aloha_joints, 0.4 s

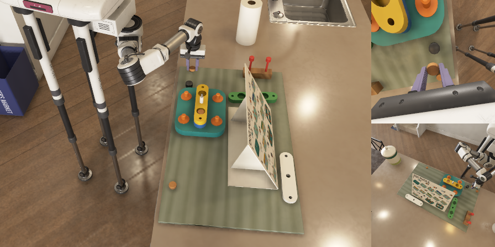R joints 68 107 -71 138 -65 89 -32, 539 32 99, 0 0 -100, -97 -25 0, 30. Torso joints 634. Base. Camera 929 -1231 1226, -21 62 -76, 95 33 1
[1.179, 1.867, -1.243, 2.401, -1.134, 1.561, -0.554, 0.27, 0.634, 0.000, 0.000, 0.000]

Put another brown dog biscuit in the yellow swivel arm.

[1.263, 1.845, -1.212, 2.206, -1.137, 1.684, -0.805, 0.24, 0.634, 0.000, 0.000, 0.000]
